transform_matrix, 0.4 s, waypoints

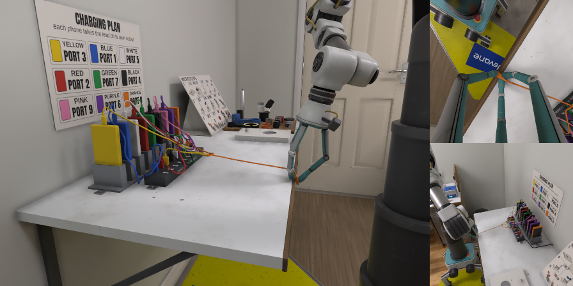R 230 -168 13, 24 -1 -97, 97 0 24, 7, tips 0 -16 201, 5 3 200, -6 4 200. Base. Camera 214 562 286, 30 -92 -25, -95 -30 -2
matrix: -0.002 0.970 0.245 0.230 1.000 0.004 -0.008 -0.168 -0.009 0.245 -0.969 0.013; gripper: 0.007; thumb: 0.000 -0.016 0.201; index: 0.005 0.003 0.200; middle: -0.006 0.004 0.200
base: 0.000 0.000 0.000

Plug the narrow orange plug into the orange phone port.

matrix: -0.002 0.968 0.251 0.234 1.000 0.004 -0.008 -0.168 -0.009 0.251 -0.968 0.012; gripper: 0.000; thumb: 0.000 -0.011 0.198; index: 0.006 0.001 0.198; middle: -0.005 0.002 0.198
